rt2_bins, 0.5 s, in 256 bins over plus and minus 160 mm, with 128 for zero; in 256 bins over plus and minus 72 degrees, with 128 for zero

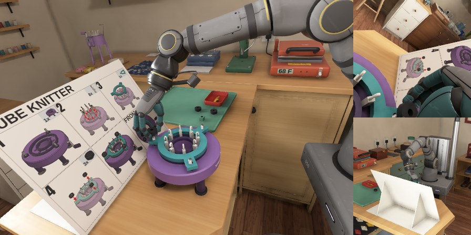R 598 52 133, 2 -1 -100, 62 78 1, 19, tips 13 22 104, 17 53 105, 4 54 106. Base. Camera 419 448 425, 23 -82 -52, -97 -20 -11

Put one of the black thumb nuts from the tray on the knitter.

0 128 129 124 128 128 128 241 128 128 128 128 128 128 128 128 128 128 128 128
